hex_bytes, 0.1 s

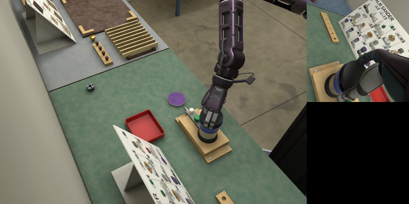R 201 710 509, 0 100 1, -49 1 -87, 70, tips 15 -2 105, 20 80 106, 5 82 105, -8 33 51, -18 33 46. Base. Camera 861, 0 78 63, 100 0 0

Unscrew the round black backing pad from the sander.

8008008007FD8006CF5028008008008008008008008008008017FF7F07FF8017F4800800800
